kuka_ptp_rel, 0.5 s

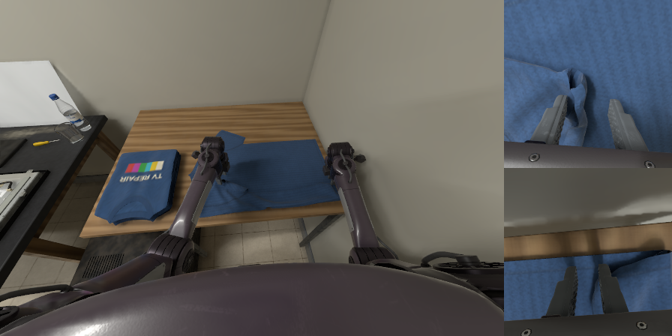R joints 10 16 4 85 6 -95 77, 503 -410 32, 1 -25 -97, -100 0 -1, 22. L joints 24 -6 -16 72 11 -97 76, 557 94 36, -1 0 -100, 94 -34 -1, 44. Torso joints 790. Base. Head -5 54. Camera 129 -8 691, 58 -5 -81, -9 -100 0

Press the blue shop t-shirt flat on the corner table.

L: PTP_REL {A1 -1.17, A2 1.44, A3 -2.89, A4 6.88, A5 1.20, A6 -0.49, A7 1.17}
